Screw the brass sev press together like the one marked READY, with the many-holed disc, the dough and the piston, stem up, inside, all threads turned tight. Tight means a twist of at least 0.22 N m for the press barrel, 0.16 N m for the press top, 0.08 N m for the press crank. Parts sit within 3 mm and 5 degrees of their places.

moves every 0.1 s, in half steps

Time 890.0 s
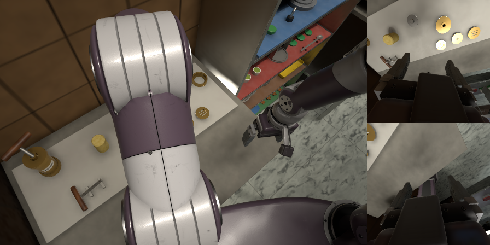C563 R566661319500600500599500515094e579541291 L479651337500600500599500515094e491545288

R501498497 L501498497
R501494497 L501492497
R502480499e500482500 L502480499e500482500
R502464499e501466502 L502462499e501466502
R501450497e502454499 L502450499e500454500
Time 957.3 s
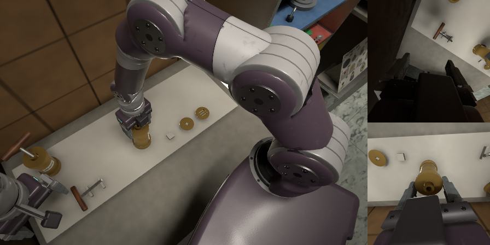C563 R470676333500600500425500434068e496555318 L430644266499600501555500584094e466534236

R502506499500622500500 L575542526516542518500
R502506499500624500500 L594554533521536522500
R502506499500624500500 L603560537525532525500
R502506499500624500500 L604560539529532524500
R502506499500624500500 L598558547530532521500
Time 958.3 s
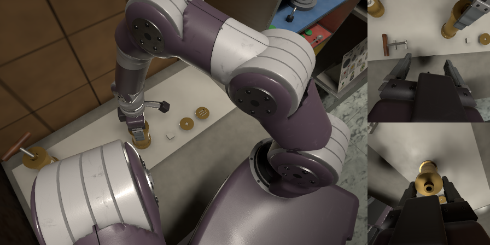C563 R471676333500600500492500600068e496555319 L469673294477582552592501540086e484557259

R500504500500624500500 L519556613536516513500
R502504499500622500500 L515552615538514512500
R502504499500622500500 L512554610534512509500
R502504499500624500500 L511556597530510507500
R502504499500624500500 L508554561520506506500
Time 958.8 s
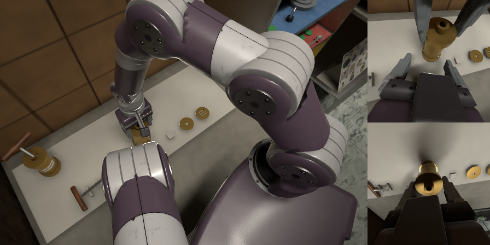C563 R471676333500600500585500553068e496555318 L472689322477561576596500529086e488585269

R502504499500624500500 L505548527
R502504499500624500500 L501528506504502500500
R503504501500624500500
R503504501502624499500
R503504501502624499500
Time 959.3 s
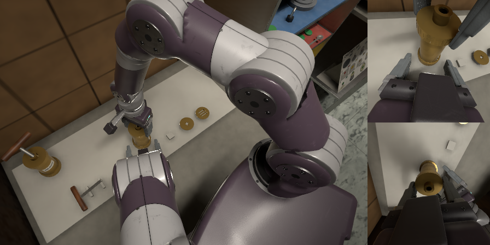C563 R470676333500600499585500447068e496556318 L472695326478557579596500527086e488594270

R502504499502624499500
R503504501500624500500
R502504499500624500500
R502504499500618500500
R502502499500586500500
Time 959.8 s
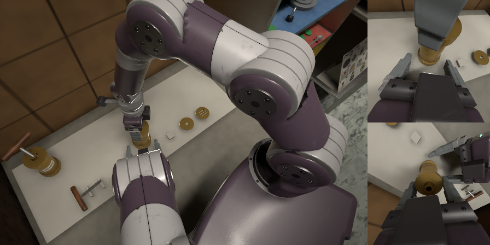C563 R470676333500600500492500400068e496556318 L472695326478557579596500527086e488594270

R502500499500550500514
R502498499500522500512
hold
hold
R502498496
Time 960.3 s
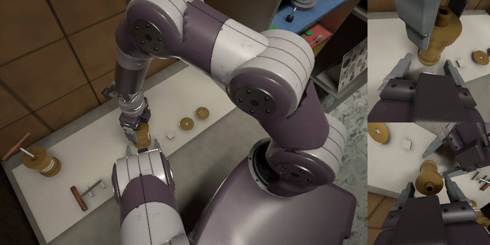C563 R470677333500600500469500405080e496556318 L472695326478558579596500527086e488594270

hold
hold
hold
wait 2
R500498496
hold
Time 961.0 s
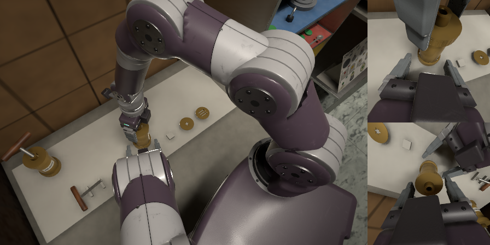C563 R470677333500600500469500405080e496556318 L472695326478557579596500527086e488594270

hold
hold
R501498497500452500500
R501498497500402500500
R503498498500378500500
R503498498500378500500
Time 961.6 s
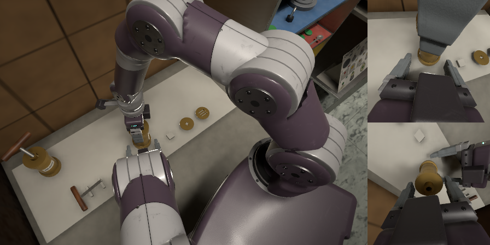C563 R470677333500600499524499403080e496556318 L472695326478558579596500527086e488594270

R501498497500376500500
R501498497500378500500
R501498497500378500500
R501498497500378500500
R501498497500378500500
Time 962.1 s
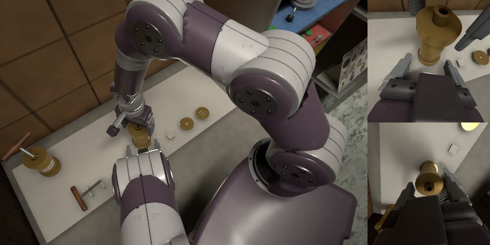C563 R470677333500600500598500479080e496556318 L472695326478558579596500527086e488594270

R502498499500378500500
R502498499500376500500
R501498497500378500500
R502498496500378500500
R502498496500376500500
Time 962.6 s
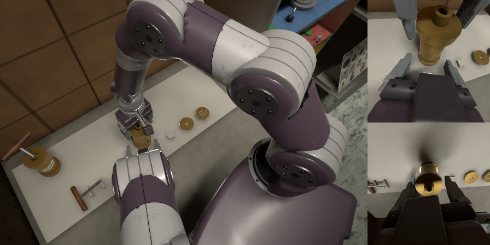C563 R470676333500600500571500570080e496556318 L472695326478558579596500527086e488594270

R501498497500376500500
R501498497500378500500
R501498497500378500500
R502498499500378500500
R502498499500376500500
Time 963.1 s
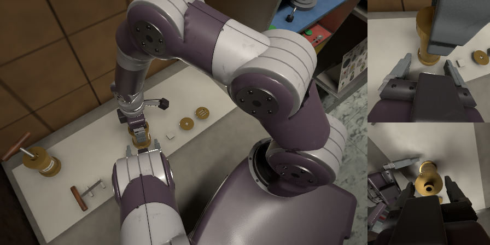C563 R470677333500600500458500591080e496556318 L472695326478557579596500527086e488594270

R501498497500378500500
R501498497501378502500
R501498497501378502500
R501498497501378502500
R501496497502378499500
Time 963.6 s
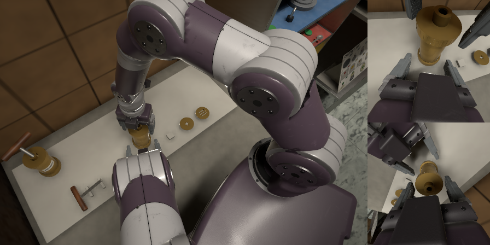C563 R471677333500600500400500503080e497556318 L472695326478557579596500527086e488594270

R501496497502378499500
R499498498500384500500
R499498498498414501500
R501498497500450500477
R501498497501480502500
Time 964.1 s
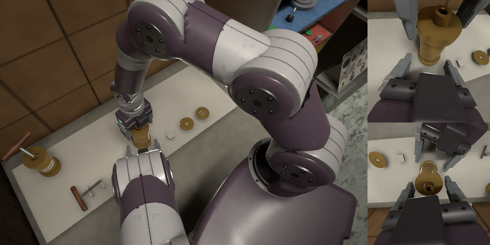C563 R470676333500600500432500427075e496556318 L472695326478558579596500527086e488594270

hold
hold
hold
hold
R501502497500550500500
R501506497500598500500
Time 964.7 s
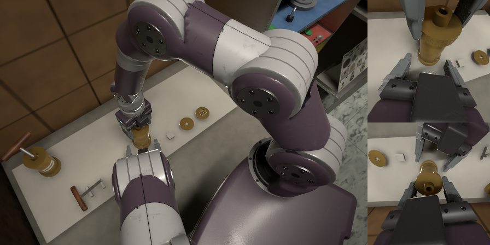C563 R470676333500600500425500434067e496556318 L472695326478557579596500527086e488594270

R501506497500622500500
R501506497500624500500 L499500498
R501506497500624500500
R501506497500622500500
R501506497500622500500
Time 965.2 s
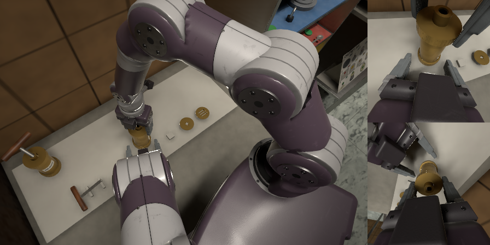C563 R470677333500600500404500527067e496556318 L472696326478557579596500527086e488594270

R501506497500622500500
R501506497500624500500
R501506497501624502500
R501506497501624502500
R501506497500622500500
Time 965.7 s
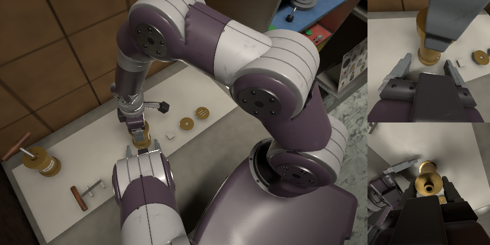C563 R470677333500600500492500600067e496556318 L472696326478557579596500527086e488594270

R501506497500624500500
R499506498500624500500
R499506498500624500500
R500506500500622500500
R500506500501624502500
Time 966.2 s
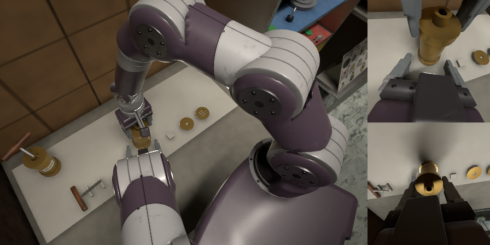C563 R470677333500600500585500553067e496557318 L472696326478557579596500527086e488594270

R499506498500624500500
R499506498500624500500
R501506497500624500500
R501506497502624499500
R501506497500624500500
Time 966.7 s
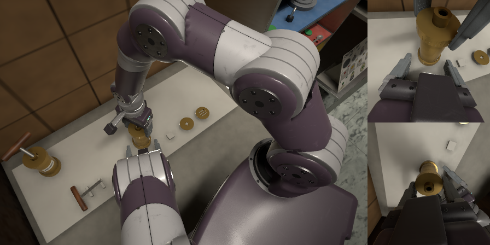C563 R470677333500600500585500447067e496557318 L472696326478557579596500527086e488594270

R501506497500624500500
R502506499500626500500
R502506499500624500500
R502504499500618500500
R501502497500586500500
